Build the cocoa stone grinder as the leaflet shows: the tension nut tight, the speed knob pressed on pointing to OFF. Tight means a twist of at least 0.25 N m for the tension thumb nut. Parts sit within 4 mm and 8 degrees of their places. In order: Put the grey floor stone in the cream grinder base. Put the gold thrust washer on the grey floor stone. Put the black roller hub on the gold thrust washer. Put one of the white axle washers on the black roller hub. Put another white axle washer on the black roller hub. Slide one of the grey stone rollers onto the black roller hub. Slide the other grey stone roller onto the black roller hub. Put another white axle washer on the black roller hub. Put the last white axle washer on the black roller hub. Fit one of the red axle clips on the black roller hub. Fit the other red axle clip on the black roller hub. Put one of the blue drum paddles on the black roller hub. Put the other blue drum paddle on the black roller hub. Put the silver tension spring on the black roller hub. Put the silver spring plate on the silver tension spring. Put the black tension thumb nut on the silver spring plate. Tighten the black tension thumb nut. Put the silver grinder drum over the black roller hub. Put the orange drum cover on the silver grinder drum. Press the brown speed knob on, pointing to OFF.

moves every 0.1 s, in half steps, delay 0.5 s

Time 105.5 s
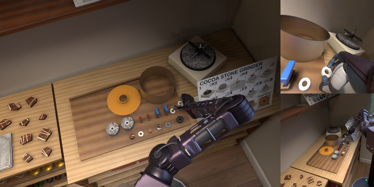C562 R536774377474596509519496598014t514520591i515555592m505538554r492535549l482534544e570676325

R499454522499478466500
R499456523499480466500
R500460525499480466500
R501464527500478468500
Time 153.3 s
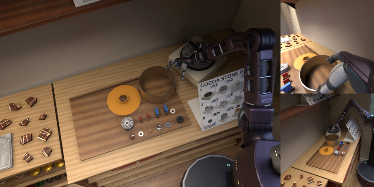C562 R528738404455577455430500571081t513491604i520587605m505588606r491534555l482533550e590653378

B525508557
B526509559
B523508554
B518505542
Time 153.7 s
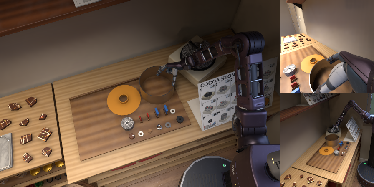C562 R516738396458577452425500566081t513491604i520587605m505588606r491534555l482533550e580654375

B510503524
hold
hold
hold
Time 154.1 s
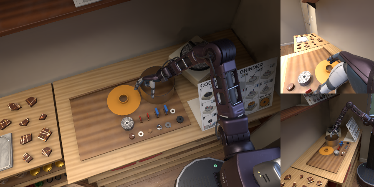C562 R488739378466577446416500554081t513491604i520587605m505588606r491534555l482533550e554653366

hold
hold
hold
hold
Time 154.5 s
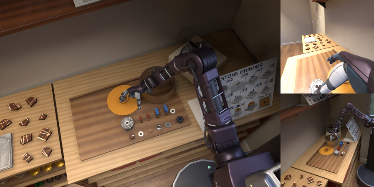C562 R471739362472577443410501545081t513491604i520587605m505588606r491534555l482533550e542653359

R499538497
R497576497
R496596498
R499594497e492582544
